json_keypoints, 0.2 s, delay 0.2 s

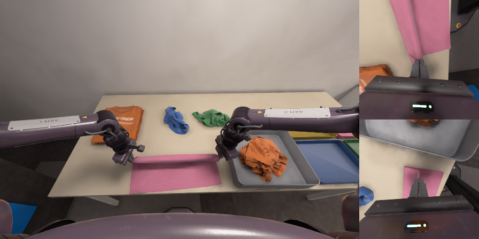R 413 -213 127, 0 0 -100, -95 -31 0, 2. L 393 244 129, 0 0 -100, -97 24 0, 2. Base. Head 0 50. Camera 134 0 757, 64 0 -77, 0 -100 0
{"right": {"points": [413.4, -213.2, 247.3, 423.7, -209.8, 127.3, 402.9, -216.5, 127.3]}, "left": {"points": [393.4, 243.8, 248.7, 382.8, 246.8, 128.8, 403.7, 241.5, 128.7]}, "base": [0.0, 0.0, 0.000], "head": [0.000, 0.874]}

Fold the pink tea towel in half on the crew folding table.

{"right": {"points": [368.7, -216.0, 215.5, 377.1, -210.6, 95.5, 359.9, -220.8, 95.5]}, "left": {"points": [347.3, 242.7, 217.7, 338.1, 247.4, 97.7, 355.9, 238.4, 97.6]}, "base": [0.1, 0.0, 0.000]}
